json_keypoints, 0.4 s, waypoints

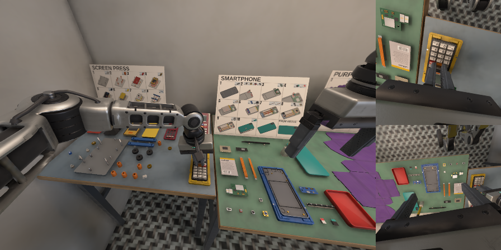R 289 -277 250, 0 0 -100, 0 100 0, 110. L 423 -57 38, -3 -18 -98, 14 97 -18, 12. Base. Camera 126 -3 441, 80 -3 -60, -3 -100 0
{"right": {"points": [288.7, -277.2, 369.9, 288.7, -342.1, 249.8, 288.6, -212.1, 249.9]}, "left": {"points": [426.2, -36.0, 155.8, 424.9, -41.3, 34.9, 420.4, -72.8, 40.6]}, "base": [0.0, 0.0, 0.000]}

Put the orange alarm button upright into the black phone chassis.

{"right": {"points": [289.0, -277.0, 370.0, 289.0, -341.9, 250.0, 288.9, -211.9, 250.1]}, "left": {"points": [427.0, -36.0, 156.0, 427.0, -33.1, 33.7, 420.4, -79.2, 41.8]}}
